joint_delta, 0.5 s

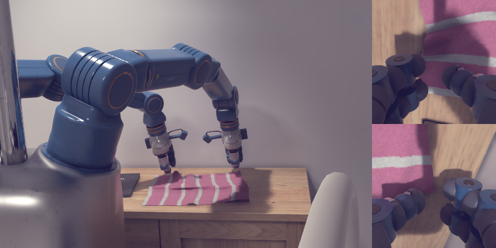R joints 21 77 3 37 -28 45 -14, 676 -374 49, 26 -8 -96, 96 14 25, 14, tips 0 -19 116, 15 17 117, -15 17 117. L joints -16 95 28 38 120 -50 -124, 620 -162 48, 25 -14 -96, -96 -14 -23, 14, tips 0 19 116, 15 -17 117, -15 -17 117. Torso joints 252. Camera -969 -538 496, 96 19 -19, 18 -98 -5

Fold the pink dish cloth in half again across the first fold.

R501493499512499492502520t500490500i500511500m500510500 L501496499507499501503521t500511500i500489500m500489500
